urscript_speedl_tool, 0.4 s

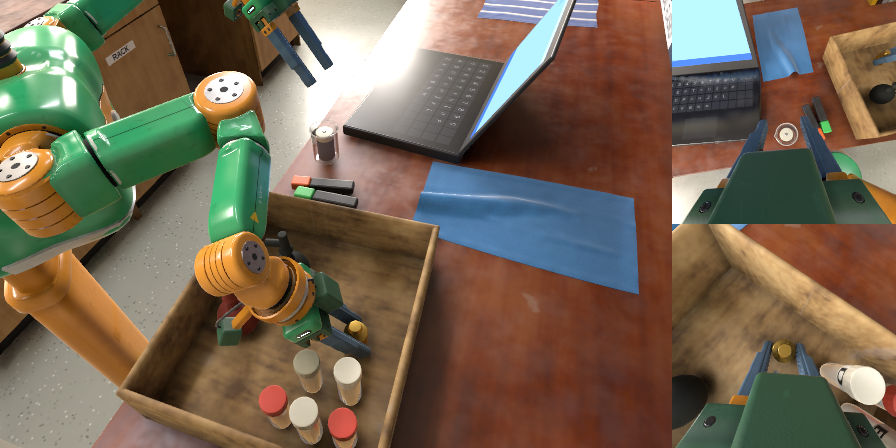R -8 520 261, 49 87 10, 21 0 -98, 34. L -56 362 655, 53 80 -28, -46 0 -89, 48. Camera 549, -5 75 66, 100 7 0

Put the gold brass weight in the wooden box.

speedl(in_tool([0.007, -0.001, -0.009, 0.00, 0.00, 0.00]), a=5) # right
rq_move(97) # right
speedl(in_tool([0.000, 0.000, 0.000, 0.00, 0.00, 0.00]), a=5) # left
rq_move(103) # left
